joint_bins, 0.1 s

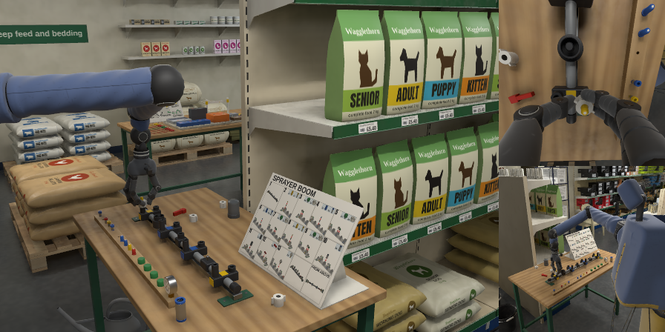R joints 103 70 -120 113 -72 -1 -2, 612 -500 953, -2 3 -100, -70 72 3, 18, tips 0 -22 177, 15 7 174, -15 30 179. Torso joints 808. Base. Camera -946 -1318 1584, 93 23 -28, 24 -97 -1

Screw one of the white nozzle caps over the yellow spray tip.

129 128 127 128 128 129 142 7 128 128 128 128 125 127 128 129 129 126 128 128 128
